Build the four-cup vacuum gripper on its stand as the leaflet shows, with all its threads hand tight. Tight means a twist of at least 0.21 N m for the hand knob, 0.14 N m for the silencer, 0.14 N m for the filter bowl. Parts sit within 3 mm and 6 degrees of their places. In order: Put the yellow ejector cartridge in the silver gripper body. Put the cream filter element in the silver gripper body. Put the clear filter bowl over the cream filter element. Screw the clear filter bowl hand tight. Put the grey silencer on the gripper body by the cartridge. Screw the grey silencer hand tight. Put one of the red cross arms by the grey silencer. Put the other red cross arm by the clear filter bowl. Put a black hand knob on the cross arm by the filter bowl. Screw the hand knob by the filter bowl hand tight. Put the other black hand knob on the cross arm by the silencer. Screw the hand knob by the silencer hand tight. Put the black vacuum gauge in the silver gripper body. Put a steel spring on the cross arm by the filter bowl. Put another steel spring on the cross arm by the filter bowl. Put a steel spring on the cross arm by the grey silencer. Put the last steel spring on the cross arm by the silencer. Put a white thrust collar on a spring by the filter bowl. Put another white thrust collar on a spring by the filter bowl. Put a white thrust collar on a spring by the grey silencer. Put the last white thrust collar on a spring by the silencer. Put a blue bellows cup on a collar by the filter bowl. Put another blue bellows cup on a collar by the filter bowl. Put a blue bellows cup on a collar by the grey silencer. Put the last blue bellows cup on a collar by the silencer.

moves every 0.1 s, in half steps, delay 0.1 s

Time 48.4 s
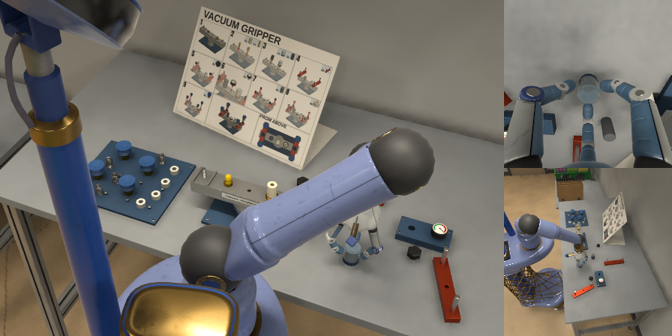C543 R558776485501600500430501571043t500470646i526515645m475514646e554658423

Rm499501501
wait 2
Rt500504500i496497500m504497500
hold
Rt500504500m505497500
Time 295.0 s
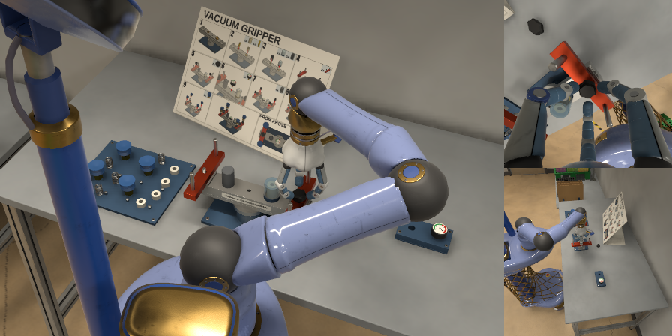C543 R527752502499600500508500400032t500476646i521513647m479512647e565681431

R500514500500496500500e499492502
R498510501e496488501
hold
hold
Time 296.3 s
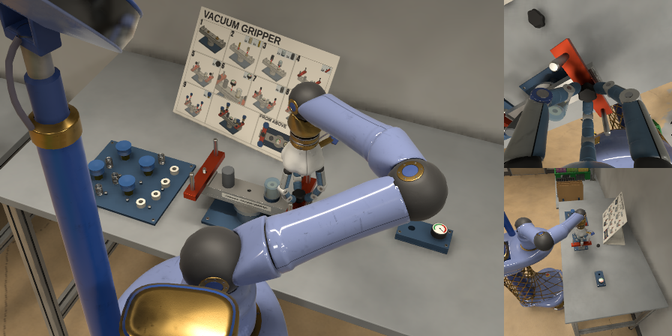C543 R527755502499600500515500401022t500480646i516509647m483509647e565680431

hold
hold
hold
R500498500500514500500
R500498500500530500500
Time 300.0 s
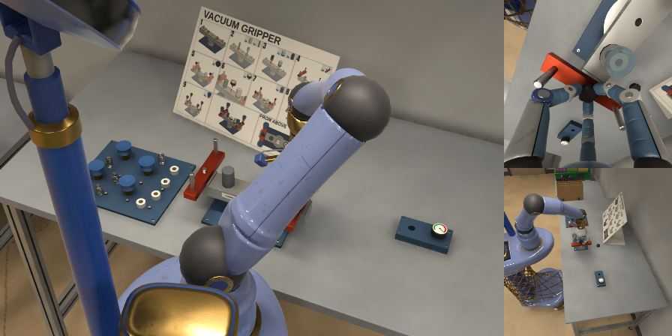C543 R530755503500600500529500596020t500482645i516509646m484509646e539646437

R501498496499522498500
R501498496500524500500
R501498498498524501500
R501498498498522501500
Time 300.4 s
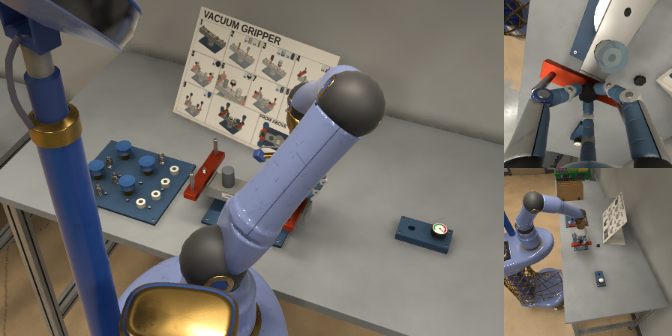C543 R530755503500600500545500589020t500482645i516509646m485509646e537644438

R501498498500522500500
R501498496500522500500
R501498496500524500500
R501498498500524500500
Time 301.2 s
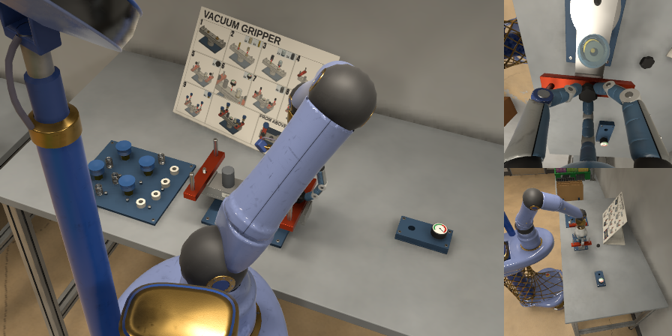C543 R530755503500600499573501569020t500481646i516508646m485509646e534642439

R501498498500524500500i472485480m525483482
R499498498499522498500
R501498498499522498500
R501498498500522500500
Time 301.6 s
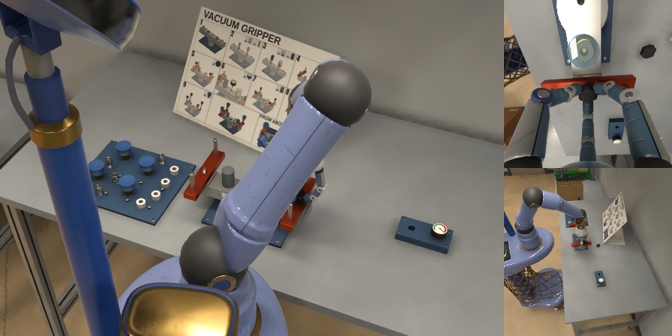C543 R530755502500600499584500555020t500481646i516508646m485509646e532641440

R501498498500524500500
R501498496500524500500
R501498498498522501500
R501498498498522501500
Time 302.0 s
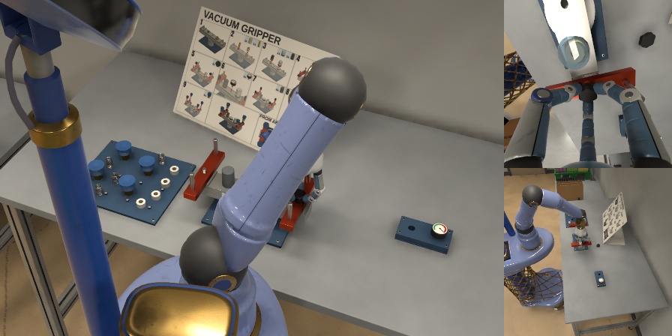C543 R530755502500600500592500540020t500481646i516508646m485509646e530640440

R501498498500524500500
R501498498500524500500
R501498498500524500500
R501498498500522500500
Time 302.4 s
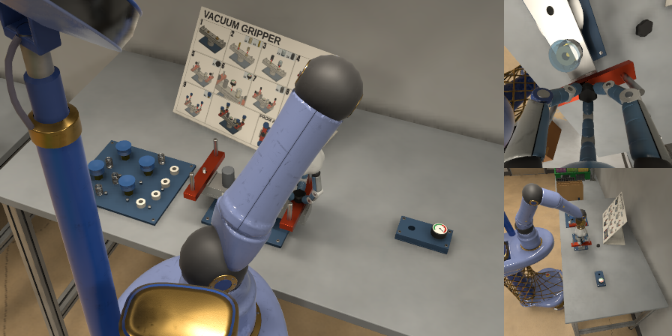C543 R530755502499600499597501523020t500481646i516508646m485509646e529640441

R501498498500522500500
R501498498498524501500
R499496498498524501500i471487480m524483482e502500499
R499496498500524500500e503500497
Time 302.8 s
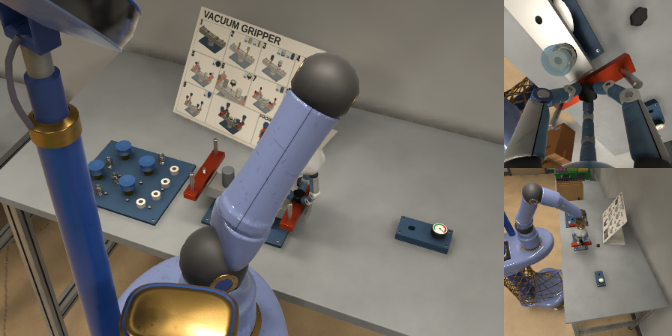C543 R529755502499600499600501506020t500481646i517508646m485509646e528639441

R499498498500524500500
R499498498499524498500
R499498498499524498500
R499498498500524500500e499500496
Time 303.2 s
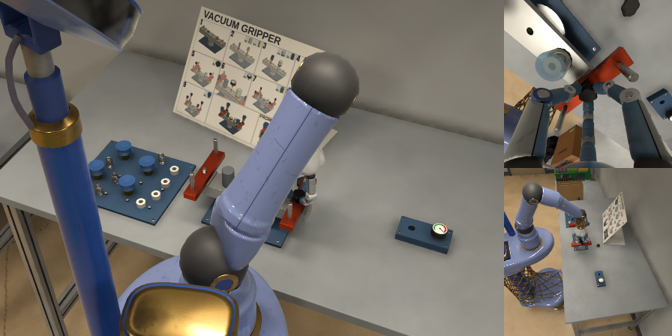C543 R529755501500600499599500489020t500481646i517508646m485509646e528639442

R499496498500524500500e508504493
R501496498500522500500i470488480m523481482
R499496498500518500500
R499496498500514500500
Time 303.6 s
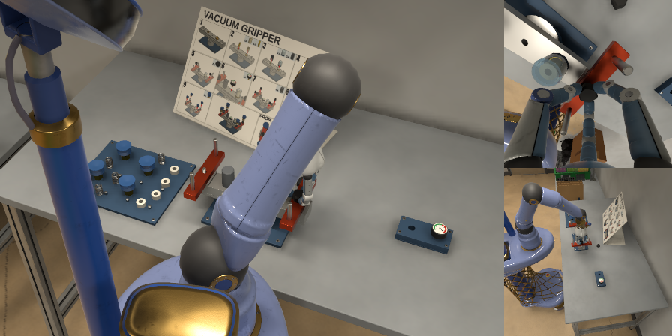C543 R529755501499600500596501473020t500481646i517507646m486510646e528639441

R500496500500510500500t501521489i469489480m522480483
R500496500500508500500
R500496500500508500500
R500496500500508500500t501521489i468490479m521479482
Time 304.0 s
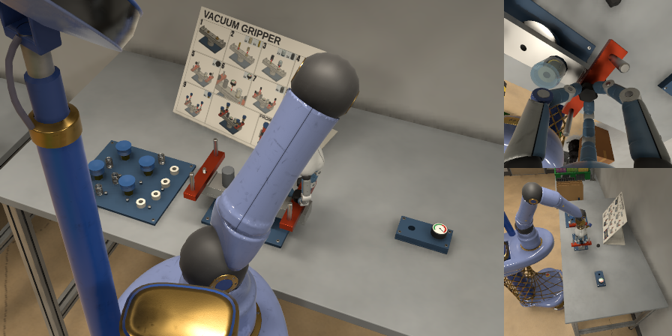C543 R529755501499600500594501467020t500481646i517507646m486510646e527639441

R500496500500506500500
R499496498500504500500
hold
hold
R500498500500506500500
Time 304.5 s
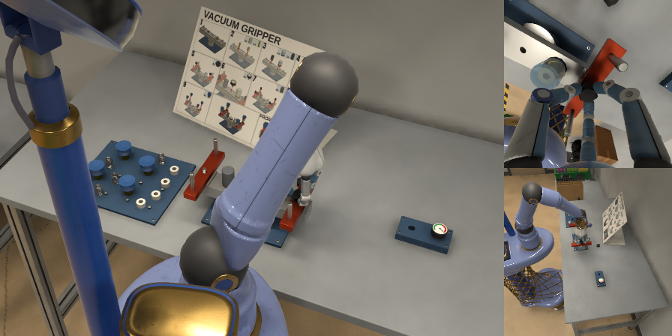C543 R529755501499600500593501464020t500481646i517507646m486510646e527639441

R502498499500510500500e504502499
R501498498500512500500t501521489i468491479m521478482e507504496
R501498498500512500500e507504496
R501498498500512500500
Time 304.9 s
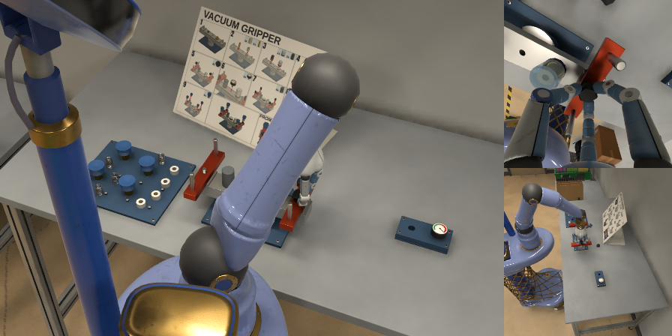C543 R529755501499600500592501460020t500481646i517507646m486510646e528639441

R501498498500510500500
R501498498500508500500
R501498498500508500500t501521489i467492479m520477482
R500500500500500500500t501521489
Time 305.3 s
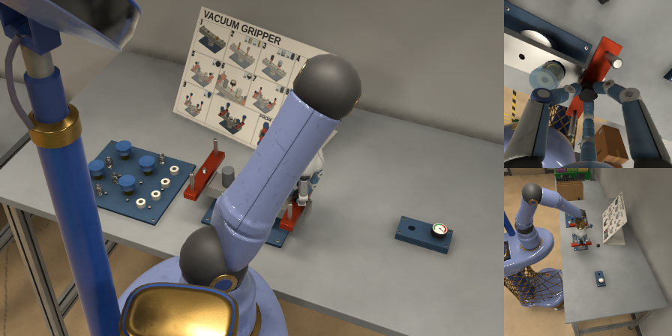C543 R529755501499600500589501455020t500481646i517507646m486510646e528639441

Rt501521489
Rt501521489
Rt501521489
Rt501521489m520477482
Rt501516492i476490486m518485488
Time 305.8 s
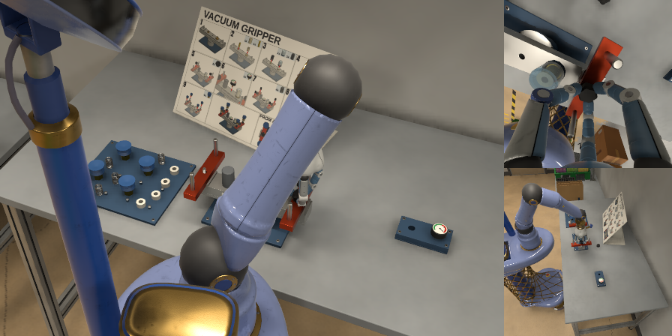C543 R529755501499600500590501456021t500480646i517507646m485510646e528639441

Rt500506498i491498496m506493497
Rt500499500i500501500m499500500
Rt500499500i500501500m499500500
Rt500498500i501501500m498500500
Ri501502500m498500500
Rt500499499
hold
R500498500
R500492500
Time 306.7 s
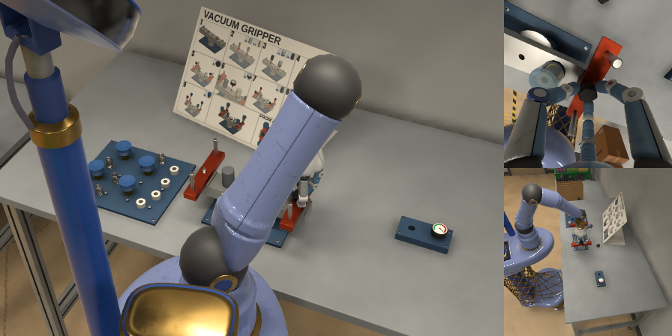C543 R529755501499600500589501455027t500477645i520510647m482511646e528639441

R500482500t500500501i501501500m498501500
R501472498i501502500
R501462498t500499501m498501500
R502458499m498501500
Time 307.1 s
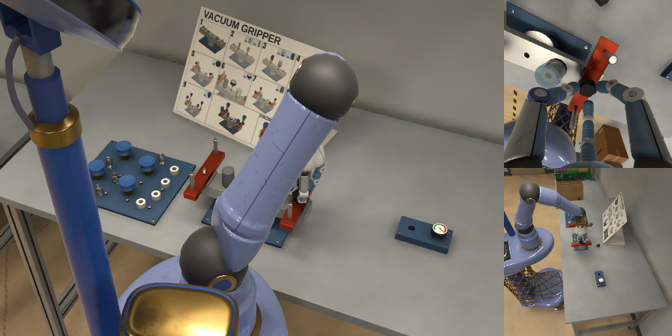C543 R529751501499600500589501455029t500477646i521511647m481512646e527638439

R501458502
R501464502m499500500
R500472500
R500486500
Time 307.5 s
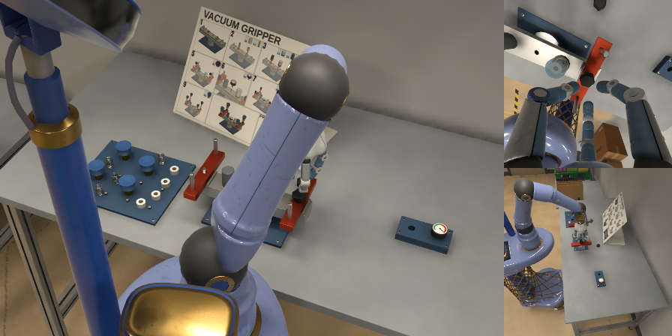C543 R529743501499600500589501455031t500476646i521511647m480512646e523635435

R500496500
hold
hold
R501500502500496500500
R502500506500494500500
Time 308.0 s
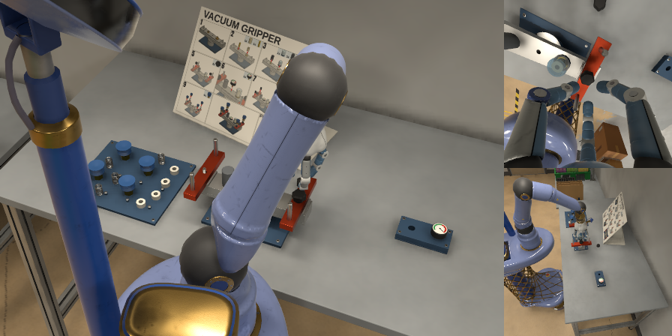C543 R529742501499600500589501455031t500476646i521511647m479512646e522634434

R501498510500488500500
R500496513500482500500t500499500i500501500
R501496518500476500500
R503496522500470500500
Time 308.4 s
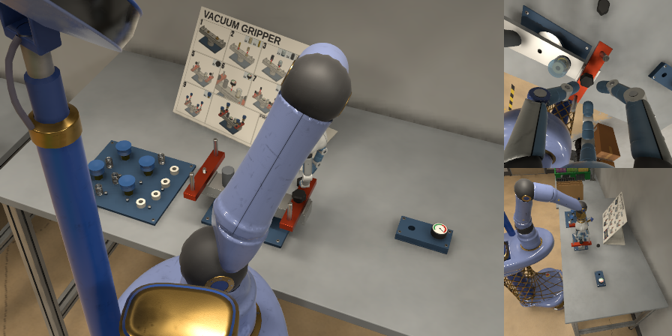C543 R529741503499600500593501463031t500476647i521512647m479512646e524635435

R504498526500466500500
R504498526500464500500i501500500m499500500
R504496528500462500500
R506496527500462500500
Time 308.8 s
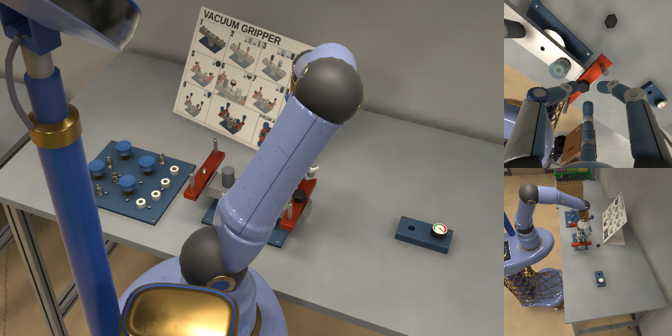C543 R530741508499600499599501486032t500475647i521512647m479512646e529639438

R504498528500462500500
R504500528502462499500t500499500m499501500
R504500528502462499500
R504498528500462500500
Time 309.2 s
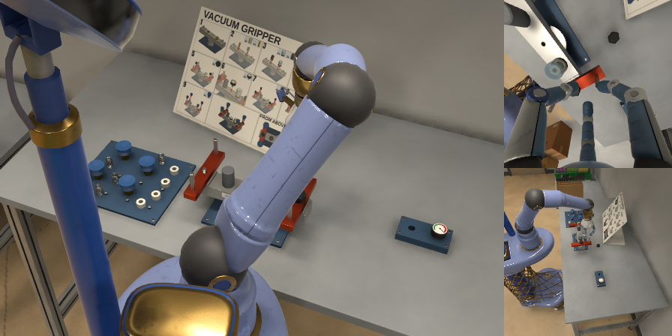C543 R532740514499600499599501514033t500475647i522512647m479512646e535643442

R504500528500462500500
R504502528500462500500i501501500
R502504529502462499500
R502504529502462499500
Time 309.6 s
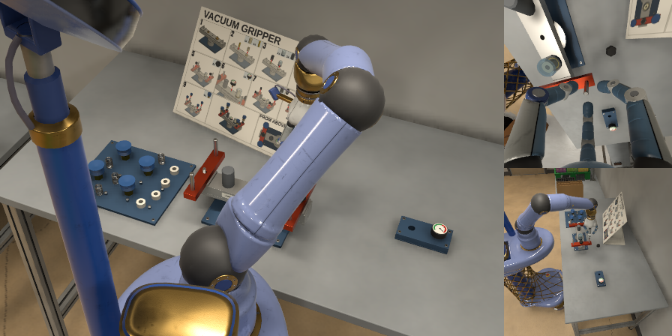C543 R533740521499600499591501542034t500475647i522512647m478513646e539649446

R502506529500462500500
R504506528500462500500t500499500
R504508528501462498500
R504508526501462498500
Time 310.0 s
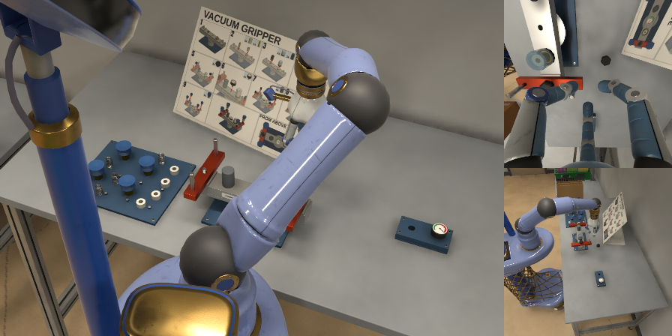C543 R534742527499600499576501565035t500474647i523513647m478513646e542654451

R504512526500462500500
R504514526500462500500m499500500
R503518522500462500500
R502520520502462499500
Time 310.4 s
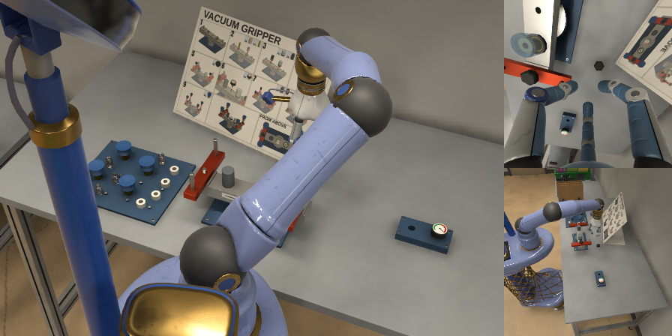C543 R535744533500600499554501584036t500474647i523513647m478513646e545660456

R501522518502462499500
R503522516500462500500t500499500i501500500m499501500
R502524514500462500500
R503528511502462499500
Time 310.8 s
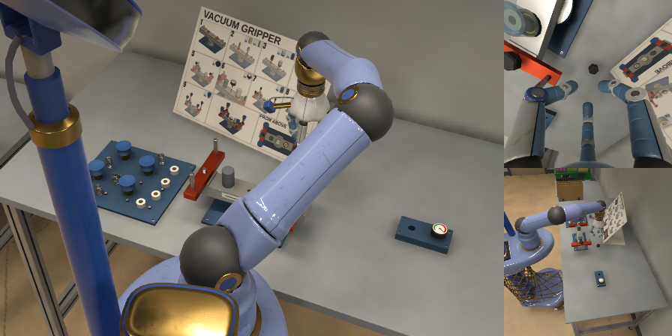C543 R535748538500600499528501596036t500473647i523513647m477513646e547666460

R503528510502462499500
R500528506500462500500i501501500
R499526504500462500500
R501526504502460499500
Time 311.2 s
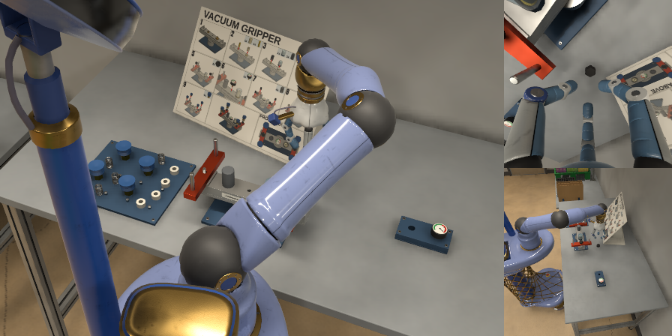C543 R535755540500600499501501600038t500473647i524513647m476514646e549671462

R503526503502462499500
R501528502499462498500
R501528502500462500500
R501528502500464500500
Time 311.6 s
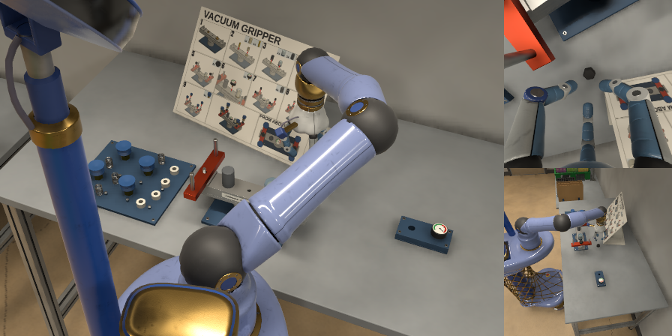C543 R535760541501600500472500596039t500473647i524514647m476514646e551676463

R501528502500472500500
R499528502500482500500
R499526502500492500500
R501526502
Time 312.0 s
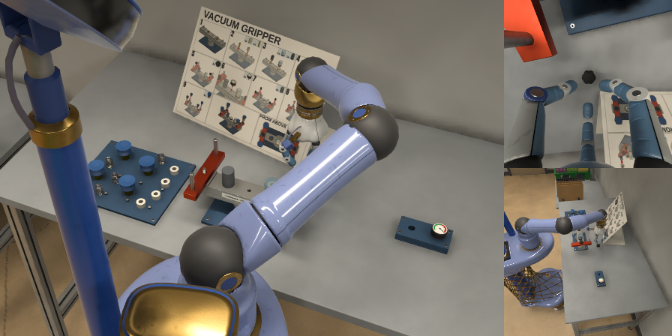C543 R535766542500600500453500588039t500473647i524514647m476514646e552680465

R500526500
R500524500
R500518500
R500514500
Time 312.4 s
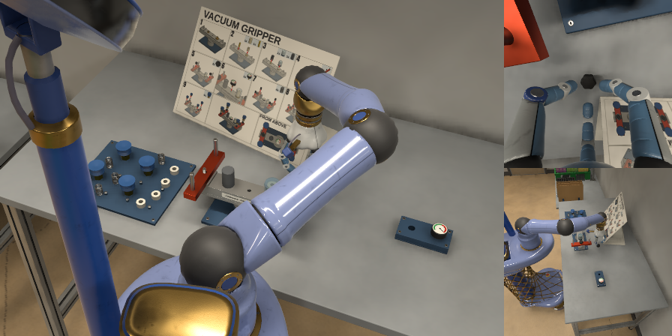C543 R535772542500600500452501588039t500473647i524514647m476514646e552683466

R500510500
hold
R500502500
hold
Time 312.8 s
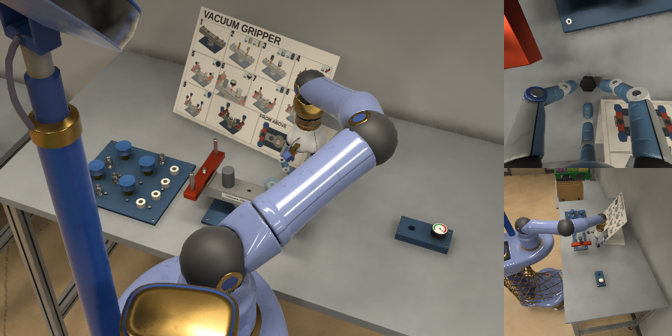C543 R535774542500600500452500588039t500473647i524514647m476514646e553684466

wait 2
R502502499
R501504498
R499508498i499500500
R500510500
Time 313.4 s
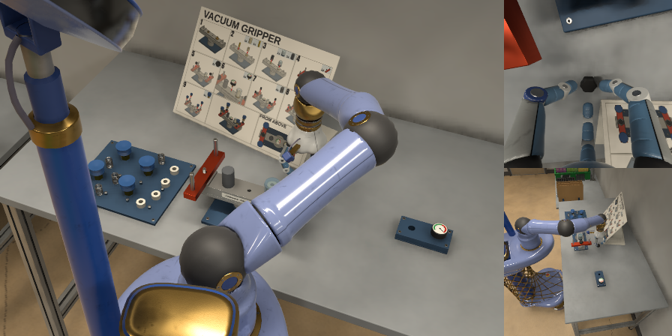C543 R535775542501600500452500588039t500473647i524514647m476514646e553685466

R501512502
R500512500
R500510500t500501500i499499500m501500500
R500510500
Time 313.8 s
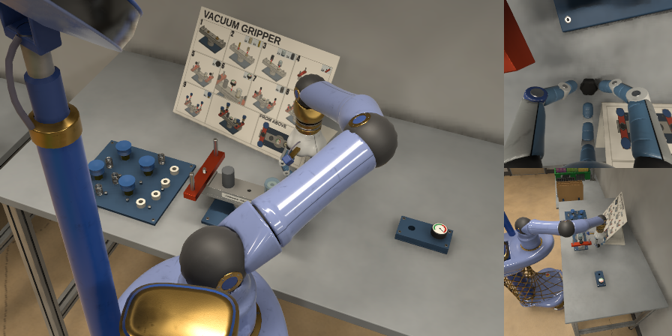C543 R535777542500600500452501588038t500473647i523514647m476514646e553686467

R500510500
R500512500
R500512500
R500510500
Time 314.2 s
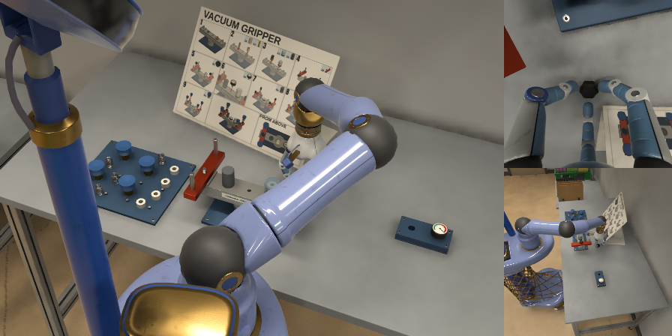C543 R535780542500600500452500588036t500474646i523513647m477514646e553687467

hold
hold
R500500500
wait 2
Rt500505500i495497500m504497500
hold
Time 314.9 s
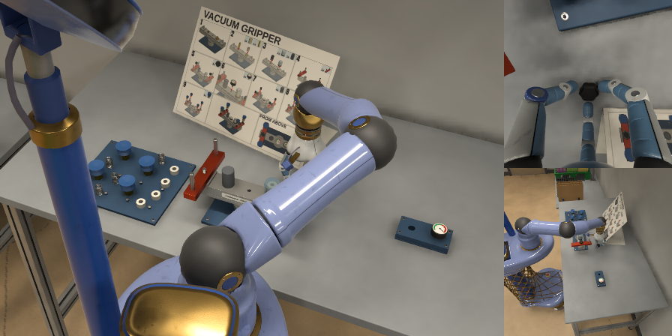C543 R535781542501600500452500588036t500474646i523513647m477514646e553688468

Rt500505500i495497500
Rt500505500i495497500m504498500
Rt500502499i496498498m503499499
Rt500506497i490494495m509495496
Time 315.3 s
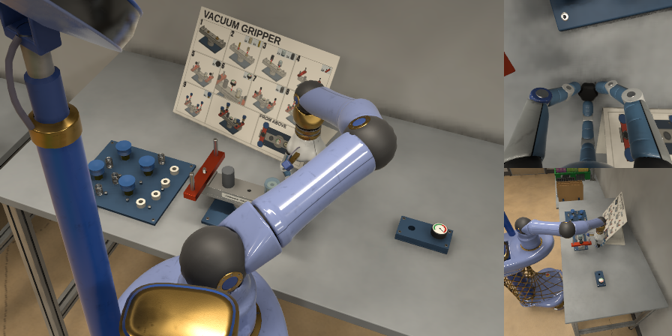C543 R535781542500600500452500588028t500479647i519511647m480511647e553688468

Rt500511494i485491491m515491492
Rt500513494i484491491m517490491
Rm516491492
Rt500511495m516493492
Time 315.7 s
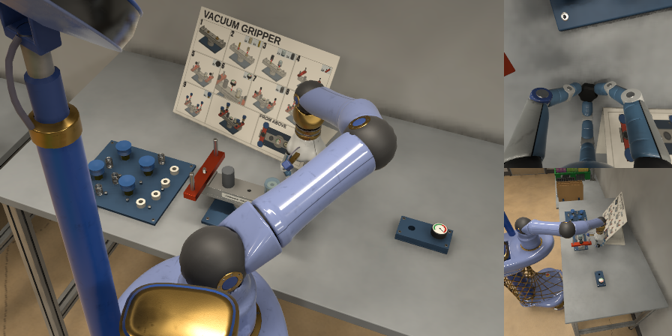C543 R535781542501600500452500588024t500480646i516510646m481509646e553688468

Rt500507497i492493496m512496495
hold
hold
hold
